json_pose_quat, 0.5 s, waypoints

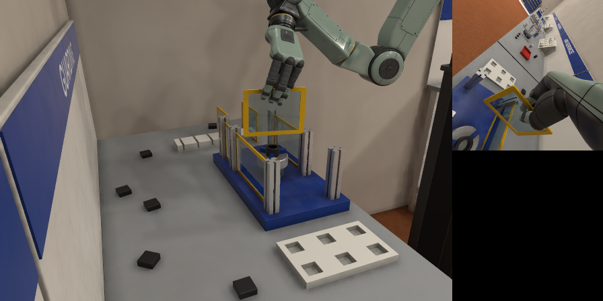R 586 69 292, 29 -3 -96, 8 100 -1, 0, tips 20 44 149, 27 62 151, 6 62 150, -16 61 146. Base. Camera 900 873 532, -20 -89 -41, -97 23 -4
{"arm": {"position": [0.586, 0.069, 0.292], "rotation": [0.147, 0.038, 0.988, -0.009], "gripper": 0.000, "thumb": [0.020, 0.044, 0.149], "index": [0.027, 0.062, 0.151], "middle": [0.006, 0.062, 0.150], "ring": [-0.016, 0.061, 0.146]}, "base": [0.000, 0.000, 0.000]}

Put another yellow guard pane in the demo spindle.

{"arm": {"position": [0.548, 0.149, 0.284], "rotation": [0.142, -0.086, 0.986, 0.015], "thumb": [0.021, 0.058, 0.144], "index": [0.026, 0.053, 0.147], "middle": [0.005, 0.060, 0.148], "ring": [-0.017, 0.059, 0.144]}}
